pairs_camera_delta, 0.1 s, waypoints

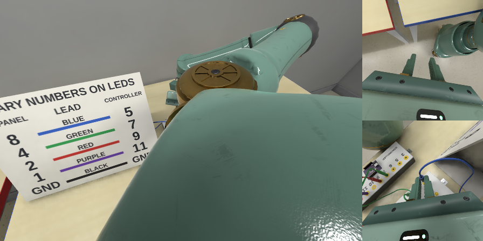R -7 23 515, -15 98 10, -98 -16 14, 9. L -302 428 43, 2 31 95, 100 4 -4, 34. Base. Head -82 50. Camera 492, 0 -64 -77

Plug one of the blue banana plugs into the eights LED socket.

R: position x=+0 y=+2 z=+6 grip=-9 | L: position x=+0 y=+0 z=+0 rotation rx=+0.5 ry=-0.6 rz=-0.3 | base forward=+0 left=+0 turn_left=+0.1 | head pan=+0.4 tilt=+0.0
